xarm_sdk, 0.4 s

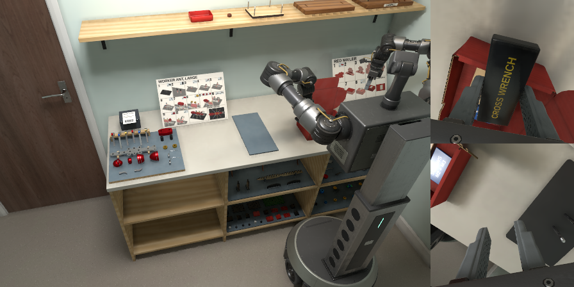R 530 -325 1048, 0 10 -100, 72 -69 -7, 30. L 489 80 934, 3 -20 -98, 99 13 0, 44. Base. Camera -801 983 2037, 72 -20 -66, -27 -96 0
right.set_servo_cartesian([530.2, -325.0, 1048.3, -176.0, -4.0, 45.6])
right.set_gripper_position(232)
left.set_servo_cartesian([488.7, 80.1, 934.1, 180.0, 11.9, 97.4])
left.set_gripper_position(341)
base.move(0.0, 0.0, 0.0)

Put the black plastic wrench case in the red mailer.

right.set_servo_cartesian([530.1, -325.0, 1048.0, -176.0, -4.0, 45.6])
left.set_servo_cartesian([492.3, 5.9, 911.3, 179.9, 12.1, 89.2])
left.set_gripper_position(218)
base.move(-0.1, 0.0, 0.0)
